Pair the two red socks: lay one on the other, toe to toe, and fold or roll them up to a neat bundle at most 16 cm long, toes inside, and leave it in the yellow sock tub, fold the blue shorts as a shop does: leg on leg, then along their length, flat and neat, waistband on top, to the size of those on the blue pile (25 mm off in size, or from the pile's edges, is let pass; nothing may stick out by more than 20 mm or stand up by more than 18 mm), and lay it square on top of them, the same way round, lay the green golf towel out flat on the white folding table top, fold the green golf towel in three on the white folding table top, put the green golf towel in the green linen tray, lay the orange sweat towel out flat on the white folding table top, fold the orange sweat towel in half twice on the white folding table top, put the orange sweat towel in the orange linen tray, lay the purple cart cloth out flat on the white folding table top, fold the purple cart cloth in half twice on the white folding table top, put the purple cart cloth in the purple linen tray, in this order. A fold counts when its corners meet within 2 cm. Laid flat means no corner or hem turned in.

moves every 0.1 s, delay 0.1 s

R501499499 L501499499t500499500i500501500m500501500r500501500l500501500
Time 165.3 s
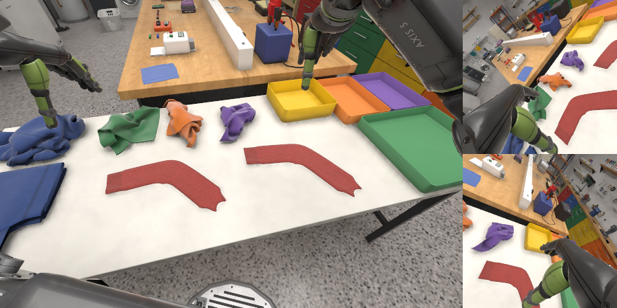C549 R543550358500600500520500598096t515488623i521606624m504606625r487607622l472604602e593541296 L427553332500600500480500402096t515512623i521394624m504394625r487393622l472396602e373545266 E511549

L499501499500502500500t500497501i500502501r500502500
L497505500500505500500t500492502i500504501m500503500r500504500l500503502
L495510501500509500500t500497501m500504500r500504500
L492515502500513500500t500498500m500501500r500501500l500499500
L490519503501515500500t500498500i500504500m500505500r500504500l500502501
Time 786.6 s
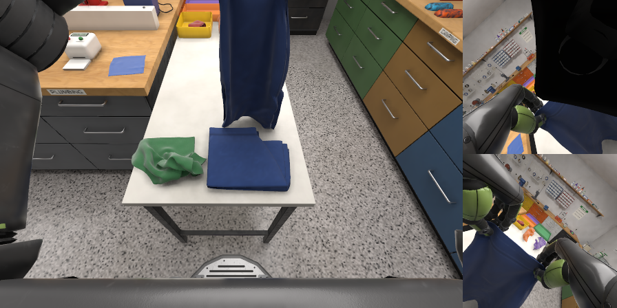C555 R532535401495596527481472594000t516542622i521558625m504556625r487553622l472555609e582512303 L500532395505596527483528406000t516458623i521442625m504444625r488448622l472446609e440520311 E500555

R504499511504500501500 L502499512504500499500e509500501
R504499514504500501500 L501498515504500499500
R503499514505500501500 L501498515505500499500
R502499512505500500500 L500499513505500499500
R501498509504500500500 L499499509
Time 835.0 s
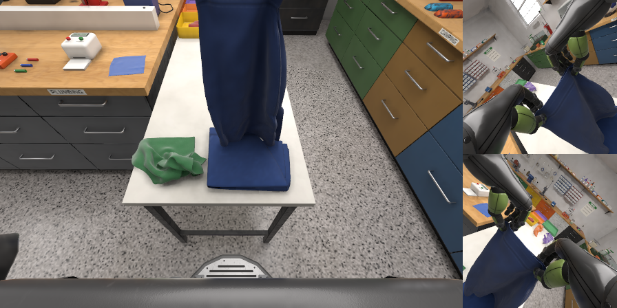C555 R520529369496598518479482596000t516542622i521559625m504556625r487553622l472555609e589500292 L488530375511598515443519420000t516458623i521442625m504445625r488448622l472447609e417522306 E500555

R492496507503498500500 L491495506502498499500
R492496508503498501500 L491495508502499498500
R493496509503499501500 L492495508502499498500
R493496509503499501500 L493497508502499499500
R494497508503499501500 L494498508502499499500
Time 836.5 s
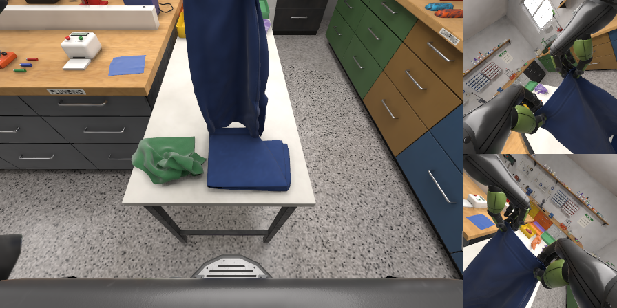C555 R510528387492595529474470592000t516542622i521559625m504556625r487553622l472555609e578503300 L478527391516595526449530419000t516458623i521442625m504445625r488448622l472447609e417525307 E500555

R499498505 L498499504
R500498503 L499499502
hold
hold
hold
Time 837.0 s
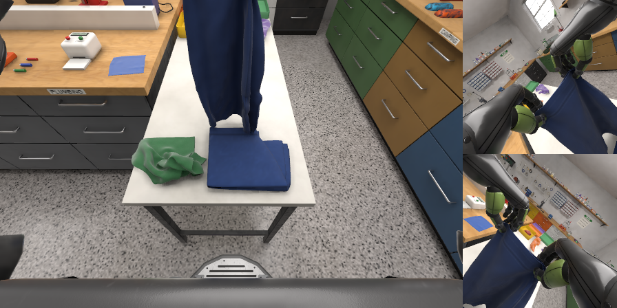C555 R509527390491595530474469591000t516542622i521559625m504556625r487553622l472555609e576504301 L478527393516595526450531419000t516458623i521442625m504445625r488448622l472447609e419525307 E500555

hold
hold
R501498498 L501498498
hold
hold
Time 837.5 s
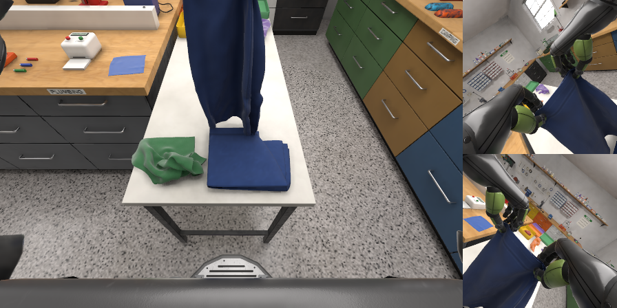C555 R510527390491595530474469591000t516542622i521559625m504556625r487553622l472555609e576504301 L478527393516595526450531419000t516458623i521442625m504445625r488448622l472447609e419525307 E500555

hold
R501498498
hold
hold
hold
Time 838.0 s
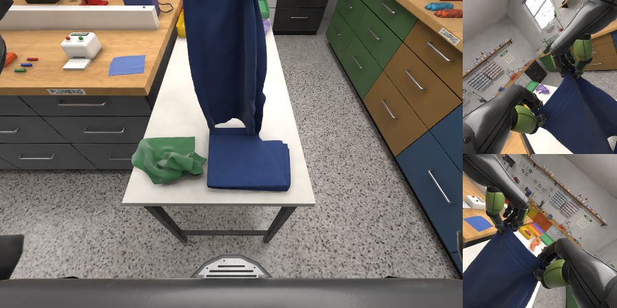C555 R510527390491595530474469591000t516542622i521559625m504556625r487553622l472555609e576504301 L478527393516595526450531419000t516458623i521442625m504445625r488448622l472447609e419525307 E500555

hold
hold
hold
hold
hold
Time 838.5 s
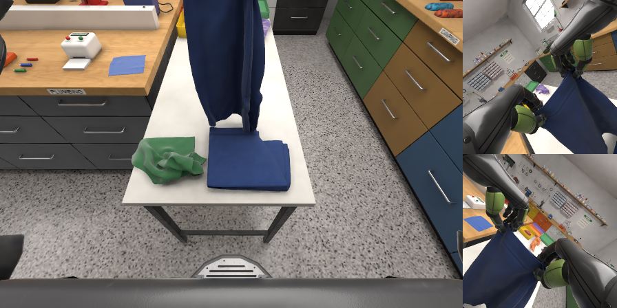C555 R510527390491595530474469591000t516542622i521559625m504556625r487553622l472555609e576504301 L478527393516595526450531419000t516458623i521442625m504445625r488448622l472447609e419525307 E500555

hold
hold
hold
hold
hold
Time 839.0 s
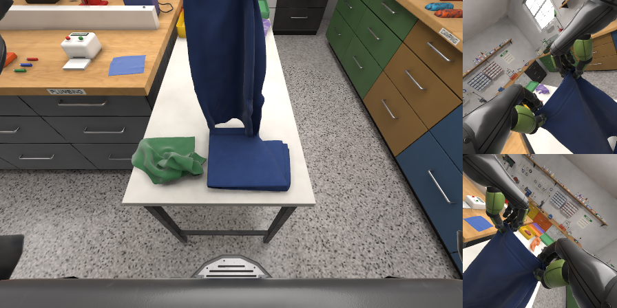C555 R510527390491595530474469591000t516542622i521559625m504556625r487553622l472555609e576504301 L478527393516595526450531419000t516458623i521442625m504444625r488448622l472447609e419525307 E500555

hold
hold
hold
hold
hold
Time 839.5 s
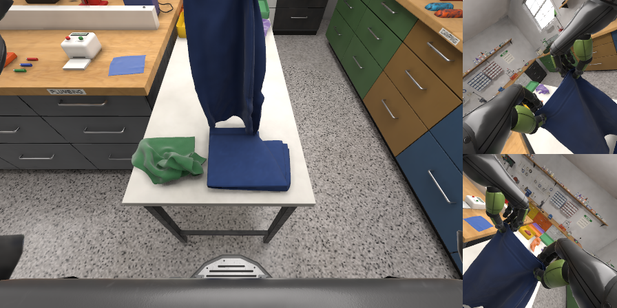C555 R510527390491595530474469591000t516542622i521559625m504556625r487553622l472555609e576504301 L478527393516595526450531419000t516458623i521442625m504444625r488448622l472447609e419525307 E500555

hold
hold
hold
hold
hold
